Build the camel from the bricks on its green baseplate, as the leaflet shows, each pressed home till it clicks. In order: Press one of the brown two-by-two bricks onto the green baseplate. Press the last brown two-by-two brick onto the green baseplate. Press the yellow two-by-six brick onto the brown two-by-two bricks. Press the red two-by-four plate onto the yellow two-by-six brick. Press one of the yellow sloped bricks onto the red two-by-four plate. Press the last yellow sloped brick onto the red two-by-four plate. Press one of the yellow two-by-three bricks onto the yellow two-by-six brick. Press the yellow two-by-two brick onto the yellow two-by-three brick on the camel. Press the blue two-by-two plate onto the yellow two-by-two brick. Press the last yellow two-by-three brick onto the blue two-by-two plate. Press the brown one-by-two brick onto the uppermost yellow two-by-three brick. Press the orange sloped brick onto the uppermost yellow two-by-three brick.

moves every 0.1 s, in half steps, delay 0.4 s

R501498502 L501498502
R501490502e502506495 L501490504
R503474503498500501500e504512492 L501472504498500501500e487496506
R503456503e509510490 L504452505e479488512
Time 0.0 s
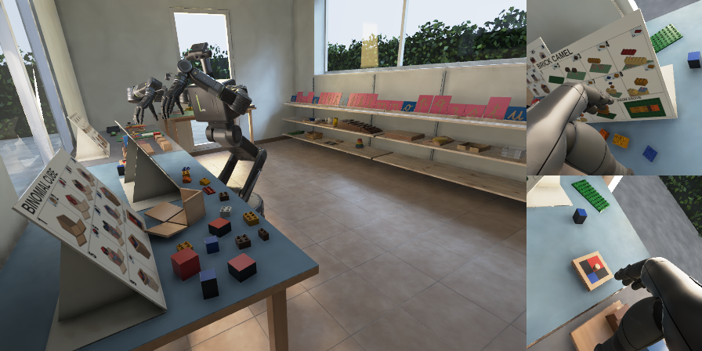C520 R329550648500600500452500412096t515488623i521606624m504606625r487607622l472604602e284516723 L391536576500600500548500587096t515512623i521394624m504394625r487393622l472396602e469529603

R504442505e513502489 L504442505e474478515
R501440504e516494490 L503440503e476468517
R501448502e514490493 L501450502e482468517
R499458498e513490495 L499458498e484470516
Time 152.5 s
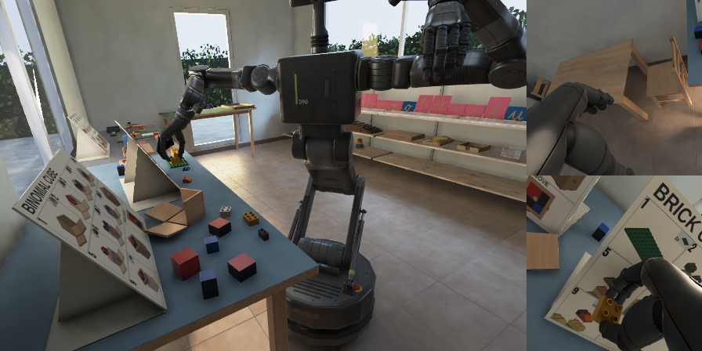C520 R411564496499600501414500449025t514527624i523568625m506567625r490543556l478542551e432483584 L587504403500600500546500589096t515512623i521394624m504394625r487393622l472396602e660502437

R457502627500504500500
R455500627500504500500
R455502627502504499500
R457502627502504499500
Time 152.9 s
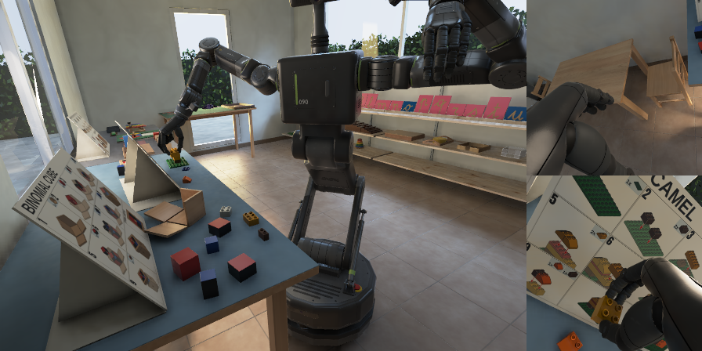C520 R403565521500600501413500451025t514527624i523568625m506567625r490543556l478542551e446465591 L587504403500600500546500589096t515512623i521394624m504394625r487393622l472396602e660502437

R458504624502504499500
R459502626500504500500
R458502624500504500500
R455506623500504500500
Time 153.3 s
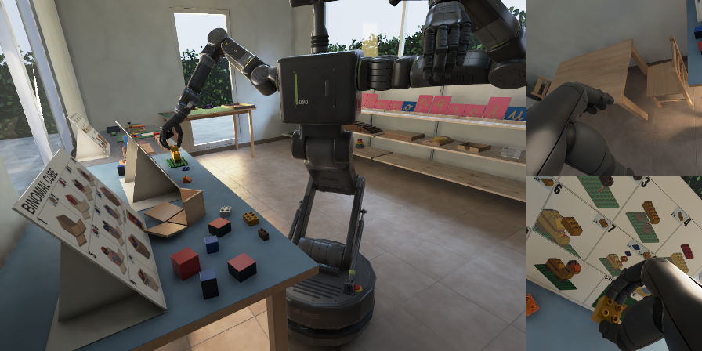C520 R395565547500600501411500454025t514527624i523568625m506567625r490543556l478542551e454459594 L587504403500600500546500589096t515512623i521394624m504394625r487393622l472396602e660502437

R455516615503504501500
R466532592
R478544560
R493542528500502500500
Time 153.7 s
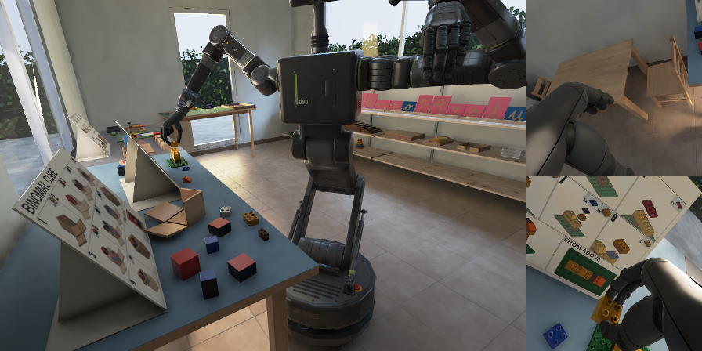C520 R387566572500600500410500456025t514527624i523568625m506567625r490543556l478542551e455458594 L587504403500600500546500589096t515512623i521394624m504394625r487393622l472396602e660502437

R498530507
R501514497
hold
hold
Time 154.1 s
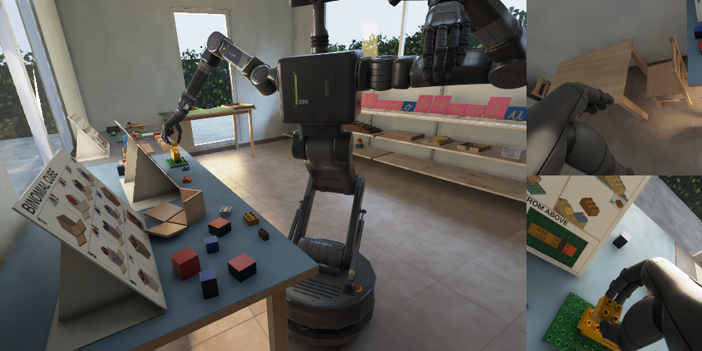C520 R381573589500600501410500457025t514527624i523568625m506567625r490543556l478542551e451466597 L587504403500600500546500589096t515512623i521394624m504394625r487393622l472396602e660502437

hold
hold
hold
R501498497
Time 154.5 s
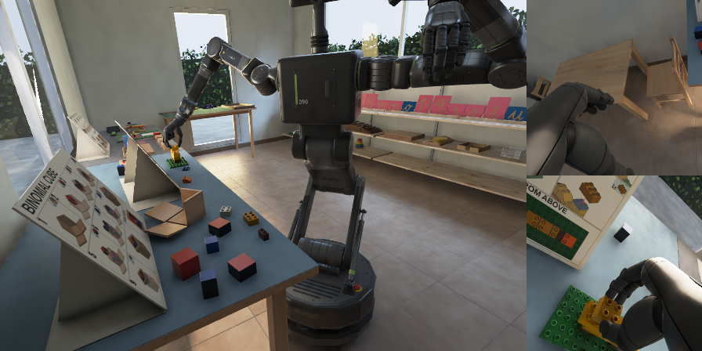C520 R381576589500600501409500458025t514527624i523568625m506567625r490543556l478542551e451468598 L587504403500600500546500589096t515512623i521394624m504394625r487393622l472396602e660502436

R502498493
hold
hold
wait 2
R504500499496496499500t504535486
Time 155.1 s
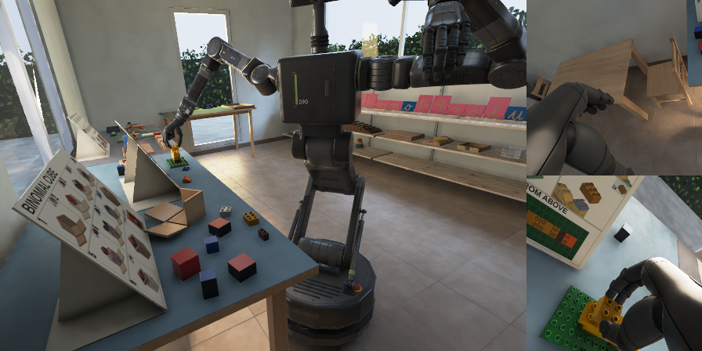C520 R381576589500600501409500458025t514527624i523568625m506567625r490543556l478542551e451468598 L587504403500600500546500589096t515512623i521394624m504394625r487393622l472396602e660502436

R506502498492492501500
R506506498
R501506497
R499508498
R499508498
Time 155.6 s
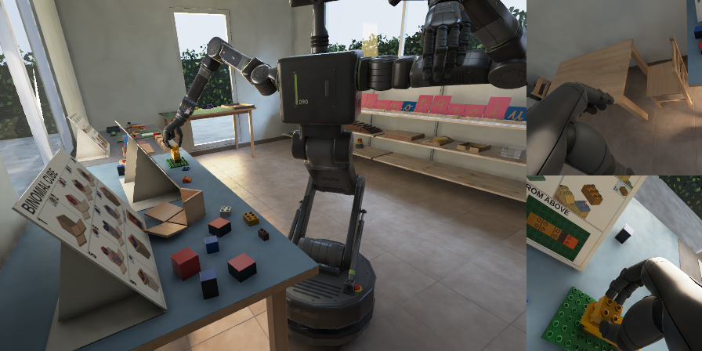C520 R382576588500600498410499456025t514527624i523568625m506567625r490543556l478542551e451469599 L587504403500600500546500589096t515512623i521394624m504394625r487393622l472396602e660502436

R501508497
R501508497
R499508498
R499510498
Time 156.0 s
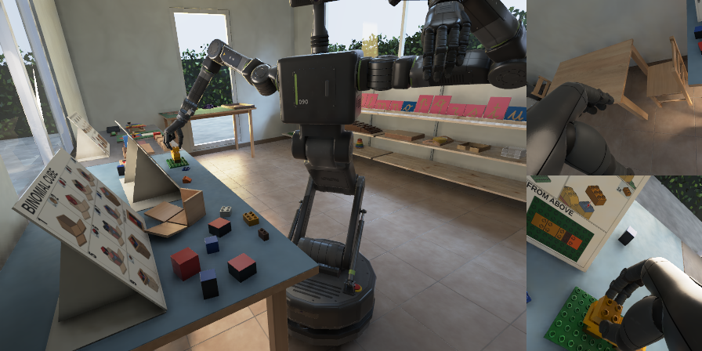C520 R382578588499600497411498455025t514527624i523567625m506567625r490543556l478542551e451471600 L587504403500600500546500589096t515512623i521394624m504394625r487393622l472396602e660502436

R499512498
R499514498
R500518500
R500518500
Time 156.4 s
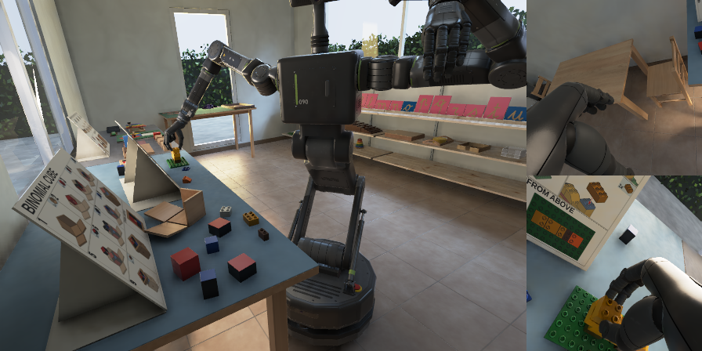C520 R382579588499600497411498455025t514527624i523567625m506567625r490543556l478542551e451472601 L587504403500600500546500589096t515512623i521394624m504394625r487393622l472396602e660502436

R498520501
R498524501
Rt505535485
R496502499
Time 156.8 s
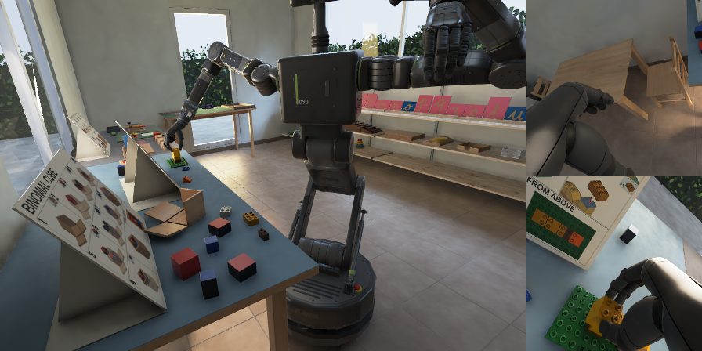C520 R382580588499600497411497455025t514527624i523567625m506567625r490543556l478542551e451473601 L588505402500600500546500589096t515512623i521394624m504394625r487393622l472396602e660502436

hold
R496504499500500500500
hold
hold
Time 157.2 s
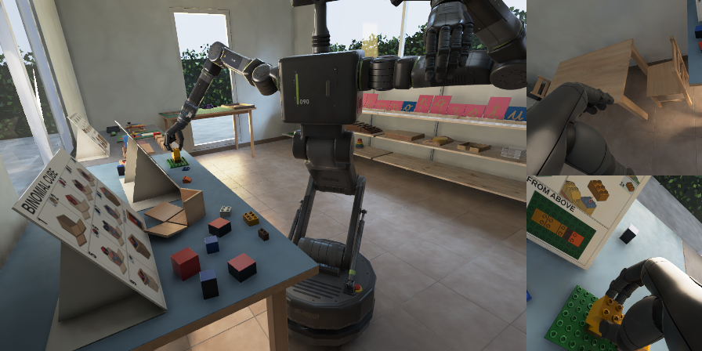C520 R382580588499600497411498455025t515527624i523567625m506567625r490543556l478542551e450473600 L588505402500600500546500589096t515512623i521394624m504394625r487393622l472396602e660503436

R499498498
hold
hold
hold
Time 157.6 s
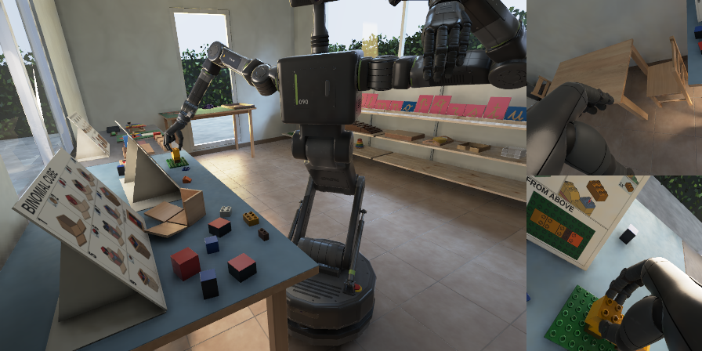C520 R381580588499600497411497455025t515527624i523567625m506567625r490543556l478542551e451473601 L587504403500600500546500589096t515512623i521394624m504394625r487393622l472396602e660502436

hold
hold
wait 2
Rt503531489i499485496m499484494
Rt501514497i499494499m500493498
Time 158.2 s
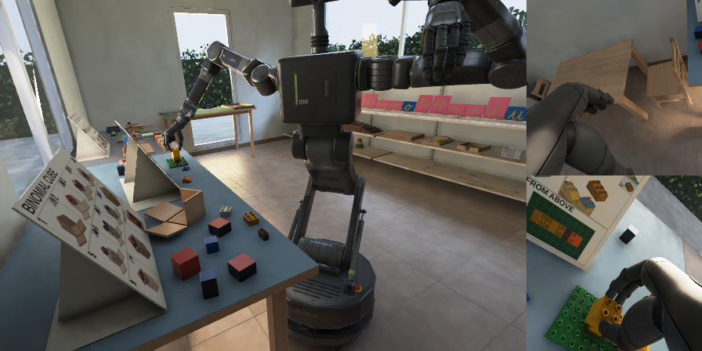C520 R381580588499600497411498455026t515526624i524568625m506567625r490543556l478542551e451472600 L587504403500600500546500589096t515512623i521394624m504394625r487393622l472396602e660502436

Rt500499500i499500500m501500500
Ri500501500m500501500
Rt500499500i500502500m500502500
Rt500499500i500502500m500502500
Rt500496500i500504500m500504500
Rt500491500i500508500m500507500r500499502l501498503
Rt500493500i500506500r500498506l500498505
Rt500497500i500502500r500499504l500499504
R501496497r500497504l500500502
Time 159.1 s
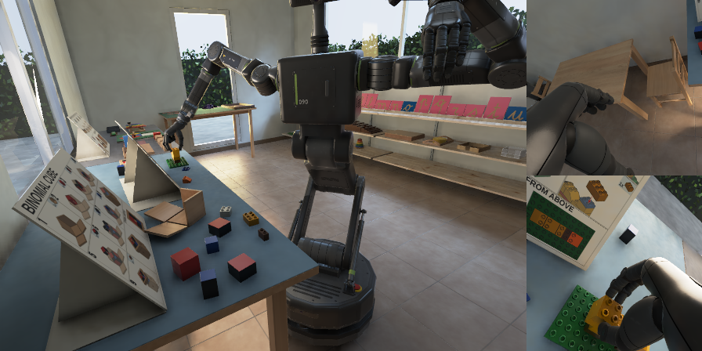C520 R381580588499600497411498455033t515523624i523571625m506571626r490543556l478542551e451472601 L587504403500600500546500589096t515512623i521394624m504394625r487393622l472396602e660502436

R499488498r500498504l500500502
R499478498
R501462497
R504450494r500501501l501500502
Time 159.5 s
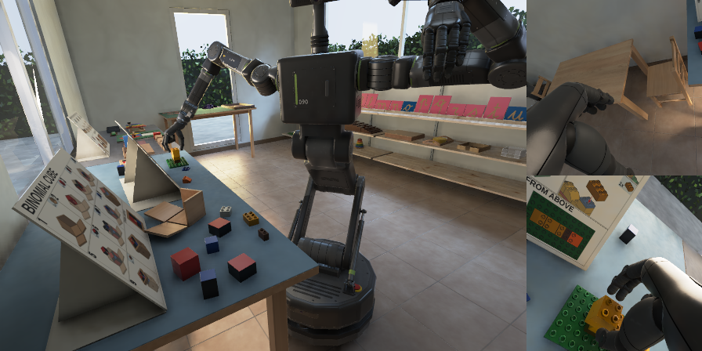C520 R381580588499600497411498455044t515517624i523576625m506576626r490541561l478540555e451472601 L587504403500600500546500589096t515512623i521394624m504394625r487393622l472396602e660502436

R518458479500512500500r500501501
R537480454502526499500r500501501
R553506431501540497500r500500501l500500501
R559522419501546497500
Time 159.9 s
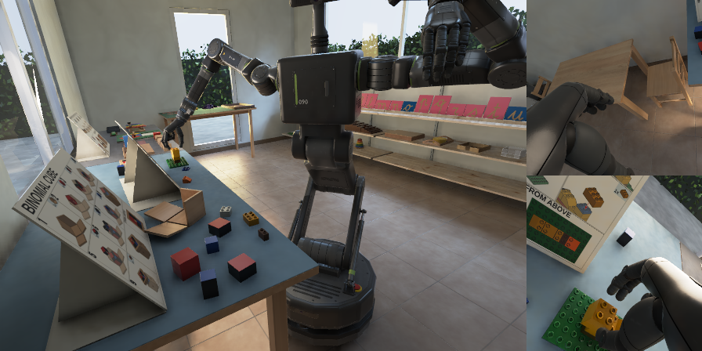C520 R381574588499600497411498455044t515517624i523576625m506576626r490539565l478540557e452467599 L587504403500600500546500589096t515512623i521394624m504394625r487393622l472396602e660502436

R558540417503548497500e544596578
R553552421504544499500e512610555
R538558438504534499500e485592524
R526556457504522499500e474568505
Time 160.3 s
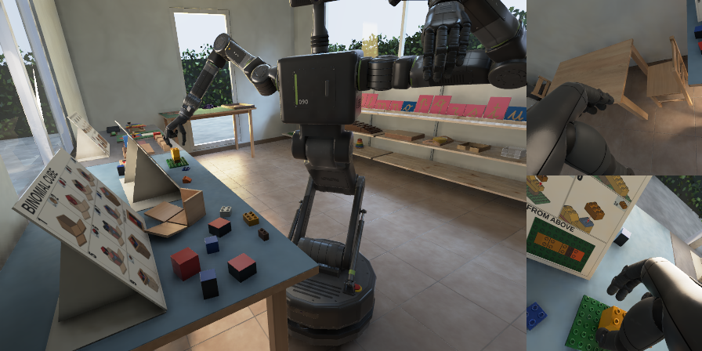C520 R390573577499600498403499477044t515517624i523576625m506576626r490540566l479539559e462468607 L587504403500600500546500589096t515512623i521394624m504394625r487393622l472396602e660502436

R512546479504512499500e475542496
R506534492
R500518500
hold
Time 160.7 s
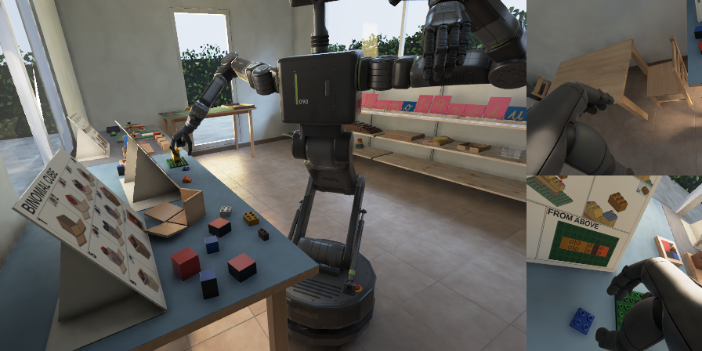C520 R398584565500600500400500500044t515517624i523576625m506576626r490540566l479539559e462487614 L587504403500600500546500589096t515512623i521394624m504394625r487393622l472396602e660503436

hold
hold
hold
hold
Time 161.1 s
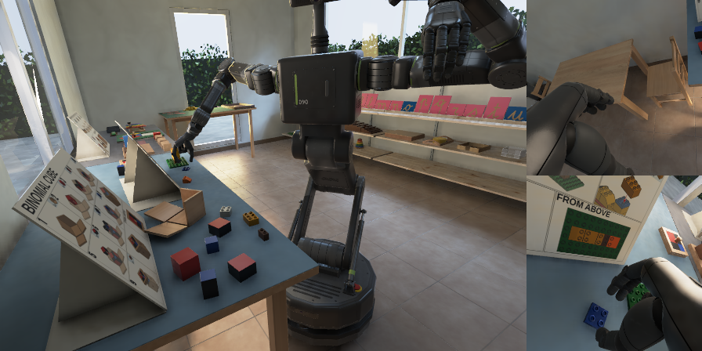C520 R399589564500600501400500503044t515517624i523576625m506576626r490540566l479539559e459490613 L587504403500600499546500589096t515512623i521394624m504394625r487393622l472396602e660503436

hold
R500500500
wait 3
Ri500501500
Rt500495501i499507501m499492496
Rt500485501i496518501m499478483
Rt500476500i495521500m499469463
Rt500477498i494518498m501477458
Ri495513497m501492473
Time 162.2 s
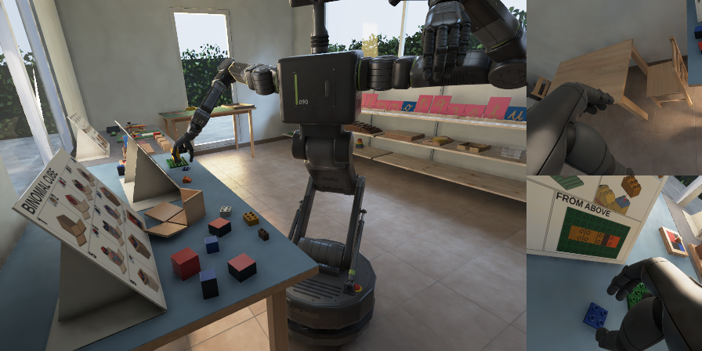C520 R398589564500600501400500503047t515514625i523581626m506571623r490540566l479539559e459490613 L587504403500600500546500589096t515512623i521394624m504394625r487393622l472396602e660503436

Ri497507498m501498489
Rm500500494
hold
Rt501503501i500496501
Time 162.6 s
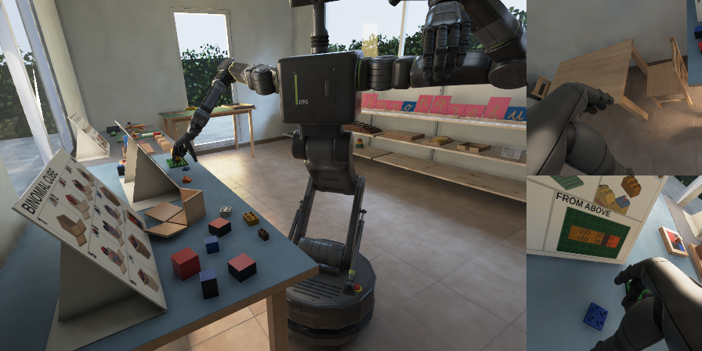C520 R398589564500600501400500503070t515489623i516605624m506544579r490540566l479539559e459490613 L587504403500600500546500589096t515512623i521394624m504394625r487393622l472396602e660503436

R500500500t501509501i500490502
R500504500t500511501i500488501
R499508503500498500500t500512500i500486496
R500514500t500510495i500489491
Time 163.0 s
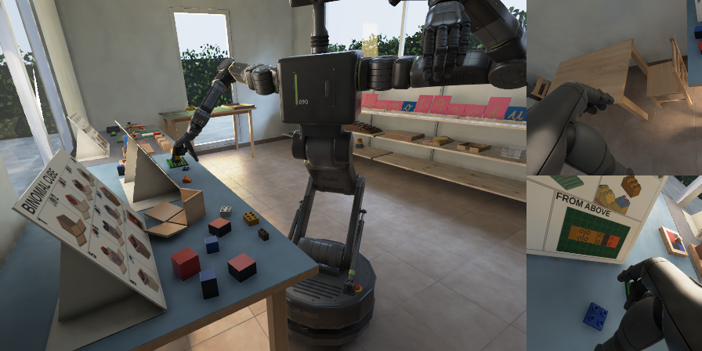C520 R398589564500600501400500503070t515489623i515604624m506544575r490540566l479539559e459490613 L587504403500600500546500589096t515512623i521394624m504394625r487393622l472396602e660503436

R500522500t500511489i501488484
R502530499t500511483i500493488
R499536503t500506489i500497492
R499540503t500504493i500498497
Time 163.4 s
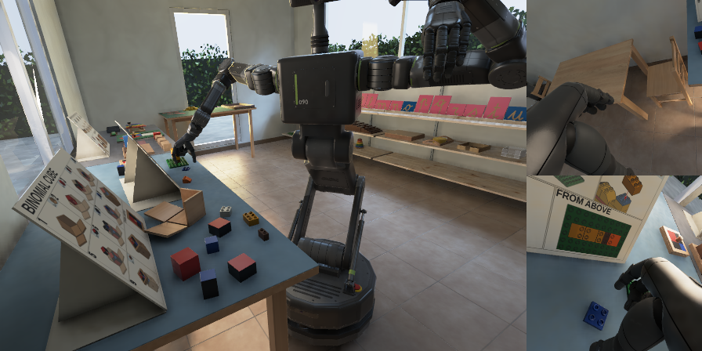C520 R398590565500600501400500502045t515504624i515586621m506544574r490540566l479539559e459491613 L587504403500600500546500589096t515512623i521394624m504394625r487393622l472396602e660503436

R500538500t499502500i500498500
R500532500t500501499i500499500
R499522498t500501499
R499514498
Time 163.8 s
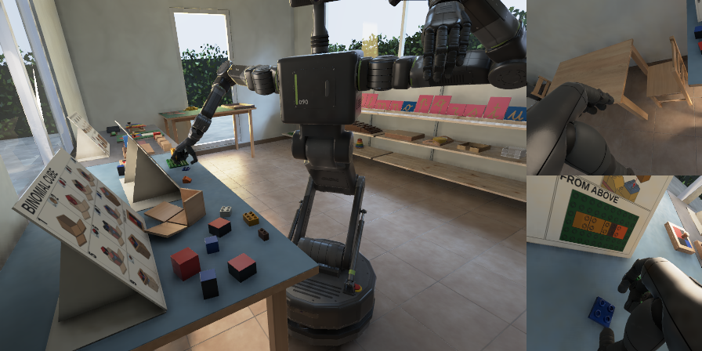C520 R398597565500600500400500502031t516515608i516578608m506544574r490540566l479539559e456495612 L587504403500600500546500589096t515512623i521394624m504394625r487393622l472396602e660503436

hold
Rt501500500
hold
hold
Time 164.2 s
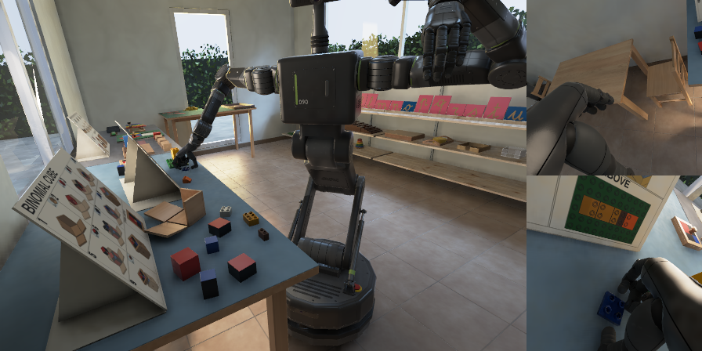C520 R398602565500600500400500502029t515516607i516577608m506544574r490540566l479539559e455498611 L587504403500600500546500589096t515512623i521394624m504394625r487393622l472396602e660503436

R501502496
R499502492
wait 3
Rt501504499i500497500
Rt502506499i501495500
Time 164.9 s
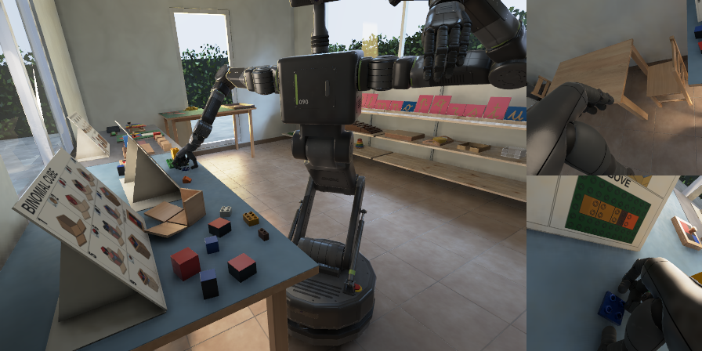C520 R398602565500600501400500502029t515517607i516577607m506544574r490540566l479539559e454498611 L587504403500600500546500589096t515512623i521394624m504394625r487393622l472396602e660503436

Rt501505500
Rt500503500i500495500
Ri500496500
Rt500501500i500496501
Rt500496500i501496501
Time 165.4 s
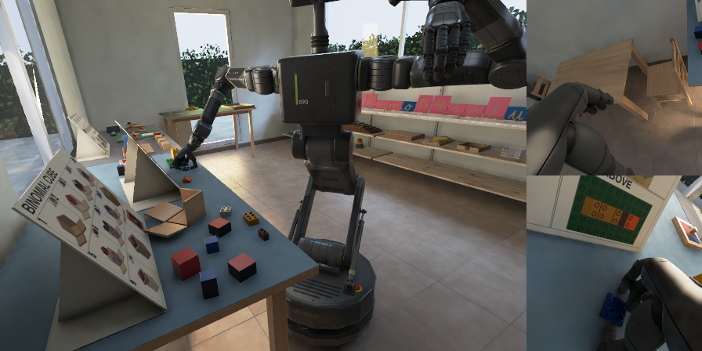C520 R398602565500600501400500502023t517521606i517574607m506544574r490540566l479539559e454499611 L587504403500600500546500589096t515512623i521394624m504394625r487393622l472396602e660503436

Ri501496501
Ri501495500
Ri500495500
Ri500496500
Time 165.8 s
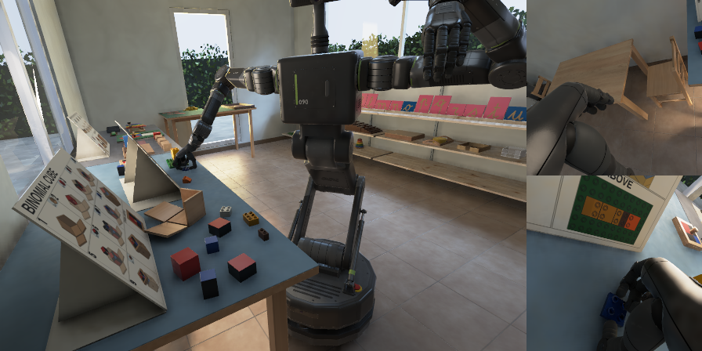C520 R398602564500600500400500502018t517523606i517569607m506544574r490540566l479539559e454499611 L587504403500600500546500589096t515512623i521394624m504394625r487393622l472396602e660503436

Ri500496501
Rt500502500i500499500
Rt500505500i500498499m500500497r500501498l500500498
R501492497t500507499i501496498r500500497
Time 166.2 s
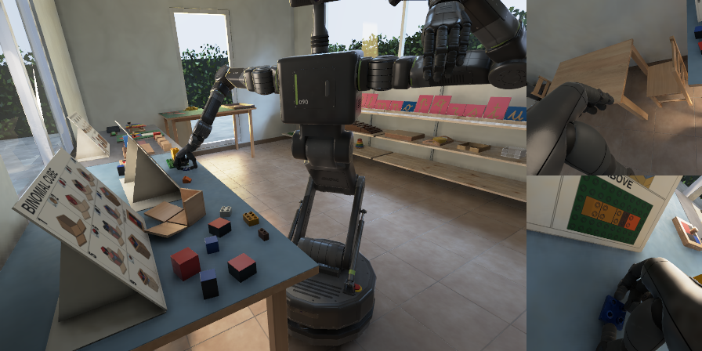C520 R398602564500600500400500502019t517519606i518564607m506543574r490540566l479539559e454499611 L587504403500600500546500589096t515512623i521394624m504394625r487393622l472396602e660503436

R499476498t500505499i501495498m500500497l501500497
R494456502500498500500t500505498i501491497m500500497r500500497
R489440512500492500500m500500497r500500497l501501498
R477424531500482500500i501491496m500500497l500500498
R461410553500472500500m500500497r500500497l500500498
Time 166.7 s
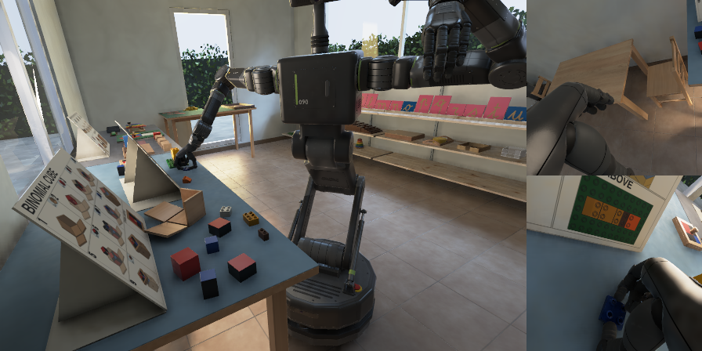C520 R398601564500600500400500502016t517522607i518564608m506543572r491540564l478540557e455497611 L587504403500600500546500589096t515512623i521394624m504394625r487393622l472396602e660503436

R447406567500464500500
R445418567500460500500i502491496m500500497r499501497l500501498
R444430564501462502500
R450458557500466500500
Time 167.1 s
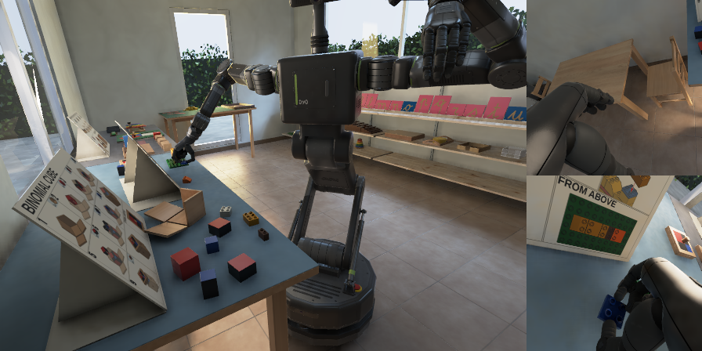C520 R395590568500600501400500494016t518523608i517565609m506544568r491540561l479540555e460485612 L587504403500600500546500589096t515512623i521394624m504394625r487393622l472396602e660503436

R460488550500470500500m500501498r500501499l500501498
R476514534499478498500
R491526516498490501500
R499522503r500501499
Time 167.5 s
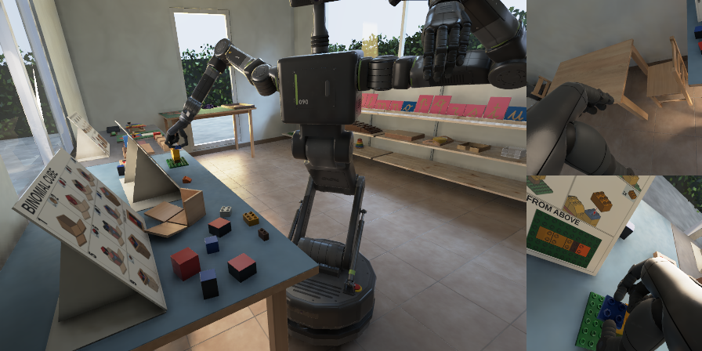C520 R385574582499600501405500469016t518523608i518565609m506544565r490541558l478541552e455465600 L587504403500600500546500589096t515512623i521394624m504394625r487393622l472396602e660503436

hold
hold
hold
hold
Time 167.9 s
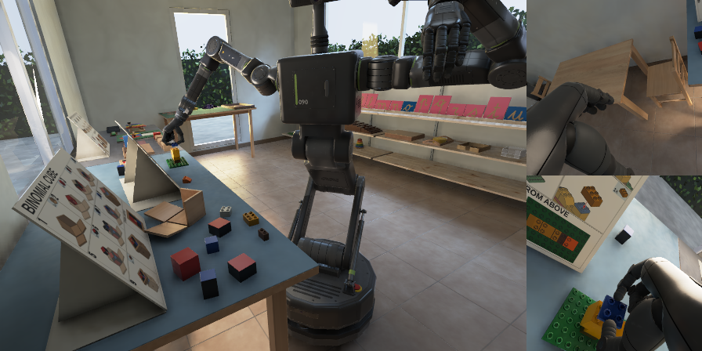C520 R381578588500600500409500458016t518523608i518565609m506545563r490542557l478542551e450469599 L587504403500600499546500589096t515512623i521394624m504394625r487393622l472396602e660503436

hold
Rt499505497r500501500
R502498499497500499500t500508496i502488494
R500498500492500496500
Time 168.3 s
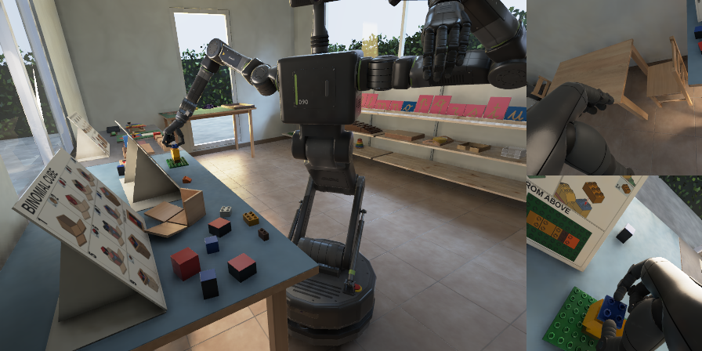C520 R381578588500600500409500458016t518523608i518565609m506545563r490542556l478542551e450470599 L587504403500600500546500589096t515512623i521394624m504394625r487393622l472396602e660503436

R500498500488500496500
R498498501485500494500
R498498501485500494500
R498498501485500494500
R500500500488500496500
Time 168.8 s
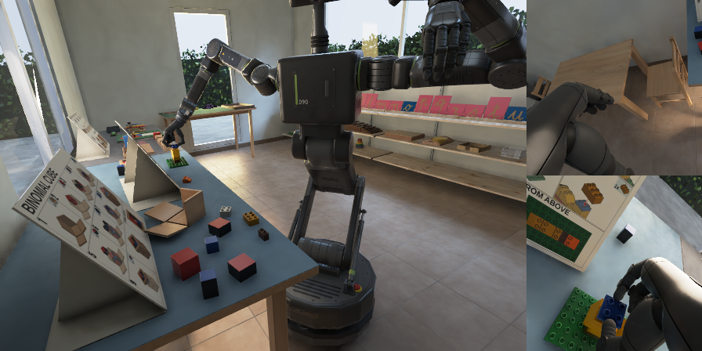C520 R381578588501600496409499458016t518524608i518565609m506545563r490543556l478542551e449470598 L587504403500600500546500589096t515512623i521394624m504394625r487393622l472396602e660503436

R500500500488500496500
R500502500490500497500
R500504500
R501506497
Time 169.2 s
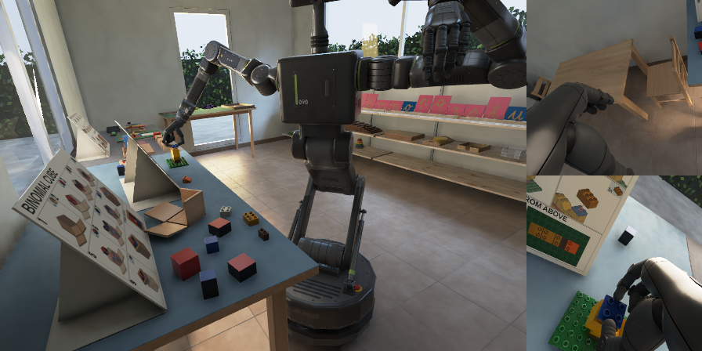C520 R381578588505599486409498458016t518524608i518565609m506545563r490543556l478542551e448472598 L587504403500600500546500589096t515512623i521394624m504394625r487393622l472396602e660503436

R501506497
R499508498
R499508498
R499508498
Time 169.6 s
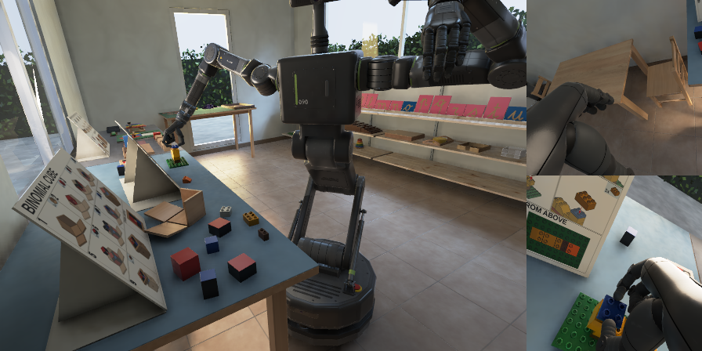C520 R381579588506598482409498458016t518524608i518565609m506545563r490543556l478542551e447474598 L587504403500600500546500589096t515512623i521394624m504394625r487393622l472396602e660503436

R499510498
R500514500
R500516500
R500516500
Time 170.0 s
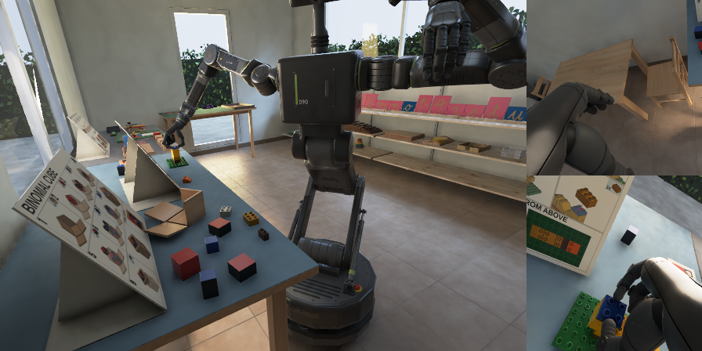C520 R381580588506598482409498458016t518524608i518565609m506545563r490543556l478542551e446475598 L587504403500600500546500589096t515512623i521394624m504394625r487393622l472396602e660503436

R500518500
R498522501
R498524501
hold
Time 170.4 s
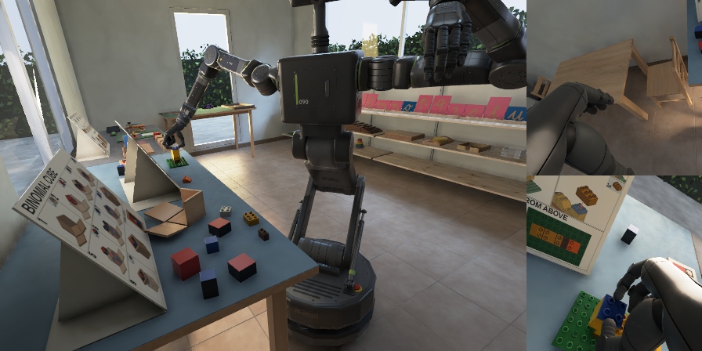C520 R381581588506598482409497458016t519524607i519565609m506545563r490543556l478542551e446476598 L588505402500600500546500589096t515512623i521394624m504394625r487393622l472396602e660503436

hold
R497502499500500500500
hold
hold
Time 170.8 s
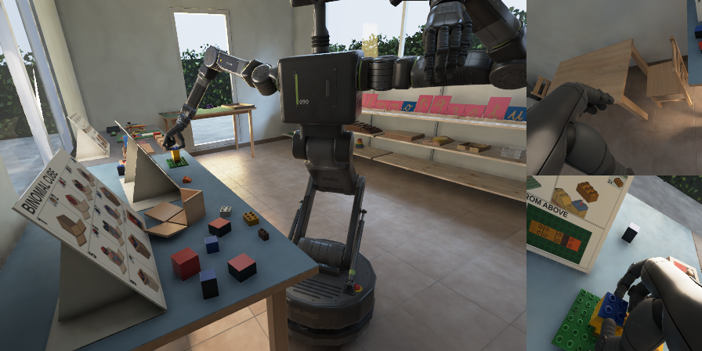C520 R381582588505598482409497458016t519524607i519566608m506545563r490543556l478542551e446478598 L588505402500600500546500589096t515512623i521394624m504394625r487393622l472396602e660503436

hold
hold
R499498498
hold
hold
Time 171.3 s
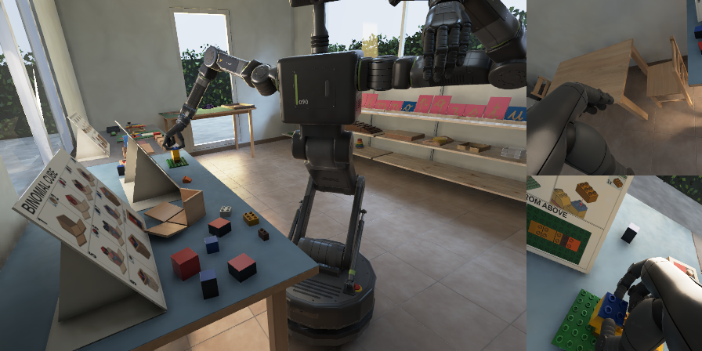C520 R380582588505598481409497458016t519524607i518566608m506545563r490543556l478542551e446477598 L587504403500600500546500589096t515512623i521394624m504394625r487393622l472396602e660503436

hold
Rt499506498i501489496
Rt499503499i500495499
Rt500499500i500501500
hold
Rt500498500i500502500
Rt500497500i500502500
Rt500495501i500505500m500500501
Rt498493500i499509499m500499505r500498504l500499501
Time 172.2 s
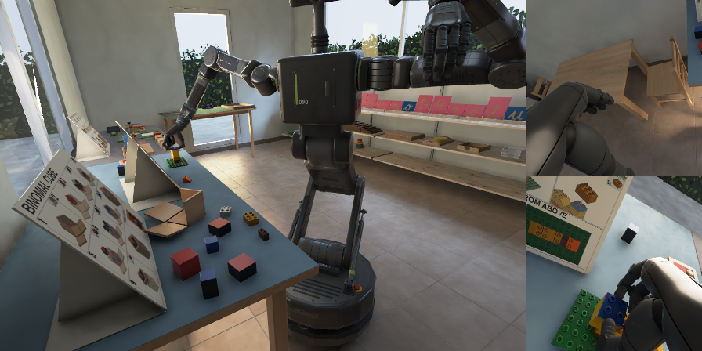C520 R380582588505598482409497458018t519523607i518567609m506545563r490543556l478542551e446477598 L587504403500600500546500589096t515512623i521394624m504394625r487393622l472396602e660503436

Rt497496499m500500506r500499503l500498505
Rt498499499i498504499m500500506r500498507l500499504
Rt499501499m500500506l501499506
R501492497m500499505r500500504
